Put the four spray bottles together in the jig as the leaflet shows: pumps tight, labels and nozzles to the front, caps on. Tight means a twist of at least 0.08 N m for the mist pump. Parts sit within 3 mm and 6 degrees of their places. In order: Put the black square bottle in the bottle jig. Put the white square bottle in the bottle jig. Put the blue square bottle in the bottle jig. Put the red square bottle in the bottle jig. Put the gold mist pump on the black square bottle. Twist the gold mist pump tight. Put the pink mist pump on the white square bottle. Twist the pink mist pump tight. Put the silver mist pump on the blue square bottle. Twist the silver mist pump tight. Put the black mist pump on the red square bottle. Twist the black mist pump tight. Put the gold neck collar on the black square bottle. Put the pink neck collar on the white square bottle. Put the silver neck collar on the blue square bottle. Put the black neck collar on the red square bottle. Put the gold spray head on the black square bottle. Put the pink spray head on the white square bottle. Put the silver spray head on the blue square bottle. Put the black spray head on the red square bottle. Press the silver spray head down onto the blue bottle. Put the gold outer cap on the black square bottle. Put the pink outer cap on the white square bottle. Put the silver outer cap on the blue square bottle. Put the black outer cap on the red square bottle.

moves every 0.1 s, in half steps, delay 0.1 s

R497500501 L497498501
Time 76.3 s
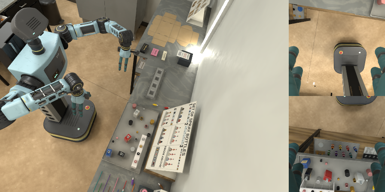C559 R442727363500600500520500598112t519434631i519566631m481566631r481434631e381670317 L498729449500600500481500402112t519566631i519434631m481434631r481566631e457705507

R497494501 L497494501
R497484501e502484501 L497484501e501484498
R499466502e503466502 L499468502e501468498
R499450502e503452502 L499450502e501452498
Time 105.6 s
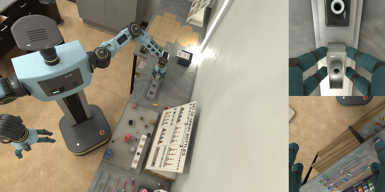C559 R410700298500600501586500552112t519434631i519566631m481566631r481434631e334643312 L567784466500600500595500468024t519520630i519479631m481480631r481520631e505684473

Lt500493498i500513496m500513496r500488496
Lt500499500i500499500m500499500r500499500
L498498499t500502500i500498500m500498500r500502500
L498496499t500504500i500496500m500496500r500504500
L498488499t500511500i500490500m500490500r500511500
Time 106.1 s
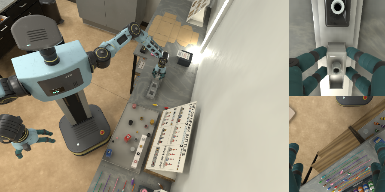C559 R410700298500600501586500552112t519434631i519566631m481566631r481434631e334643312 L567784467500600500595500468027t519521631i519477631m481477631r481521631e505684473

L498476499t500514500i500487500m500486500r500514500
L493462493t500510500i500490500m500490500r500511500
L487456480r500506500
L475462450e482478510
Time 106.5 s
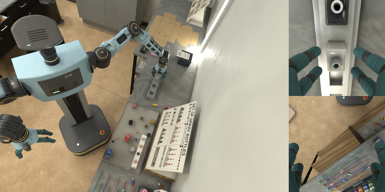C559 R410700298500600501586500552112t519434631i519566631m481566631r481434631e334643312 L567781466500600500595500468051t519534631i519467631m481466631r481533631e504682474

L464470421499498502500e483480508
L452480392e491482503
L442484373499496502500e498484499
L434486363
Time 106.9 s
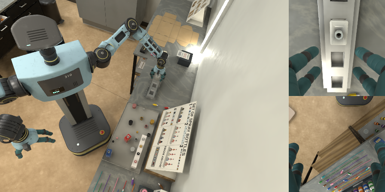C559 R410700298500600500586500552112t519434631i519566631m481566631r481434631e334643312 L562775455500600500595500468054t519535631i519465631m481465631r481535631e501678475

L432488359499496502500
L430488358499496502500
L429490357499496502500e533508479
L428492359497496501500
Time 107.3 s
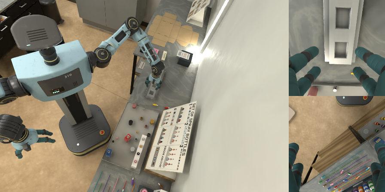C559 R410700298500600500586500552112t519434631i519566631m481566631r481434631e334643312 L551773431500600501596500470054t519535631i519465631m481465631r481535631e503676473

L427492361497496501500
L425492362
L425492362499496502500
L425494362
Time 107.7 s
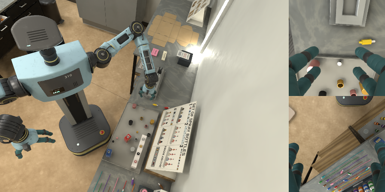C559 R410700298500600501586500552112t519434631i519566631m481566631r481434631e334643312 L540772408500600500596500473054t519535631i519465631m481465631r481535631e511679467

L423494363500496500500
L422494365498496499500
L422494365498496499500
L421496366497496501500e558548375
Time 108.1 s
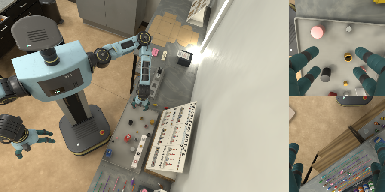C559 R410700298500600500586500552112t519434631i519566631m481566631r481434631e334643312 L527771384500600501597500475054t519535631i519465631m481465631r481535631e523686454

L421496366497496501500
L419496368497496501500
L417496368
L415496367500496500500
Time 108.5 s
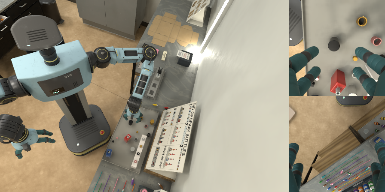C559 R410700298500600500586500552112t519434631i519566631m481566631r481434631e334643312 L515771361500600500597500477054t519535631i519465631m481465631r481535631e532694432

L415498367
L414498369497496501500
L413498371497496501500e464524352
L413500373497496501500e452518358
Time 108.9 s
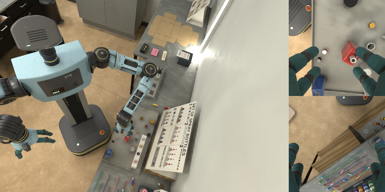C559 R410700298500600500586500552112t519434631i519566631m481566631r481434631e334643312 L501771339500600501598500479054t519535631i519465631m481465631r481535631e532701406

L416504377497496501500
L426508391
L437510410
L459516442
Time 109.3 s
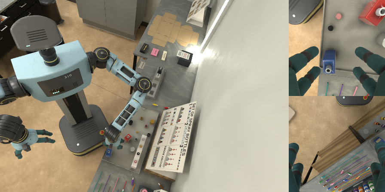C559 R409700298500600500586500552112t519434631i519566631m481566631r481434631e334643312 L487771317500600501598501482054t519535631i519465631m481465631r481535631e524704383

L479520470
L494518491
L500510500498498499500
hold
